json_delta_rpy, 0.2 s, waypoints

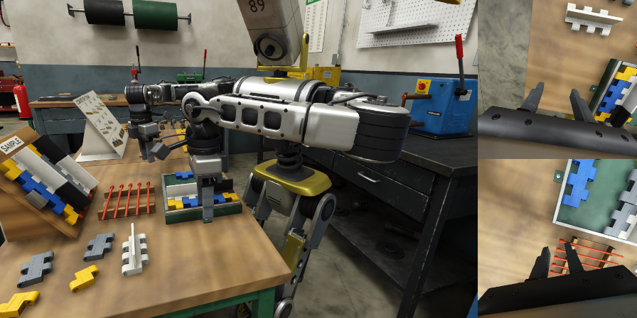R 367 -277 111, -5 2 -100, -7 100 2, 29. L 426 136 131, 0 0 -100, -42 -91 0, 52. Base. Camera 706 540 412, -64 -69 -34, -74 67 2

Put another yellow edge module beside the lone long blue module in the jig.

{"right": {"position": {"x": 5.3, "y": -19.7, "z": 2.0}, "rotation": {"roll": 0.1, "pitch": 0.5, "yaw": -8.5}}, "left": {"position": {"x": 0.1, "y": 0.1, "z": -0.1}}, "base": {"forward": 0.1, "left": 0.0, "turn_left": 0.0}}
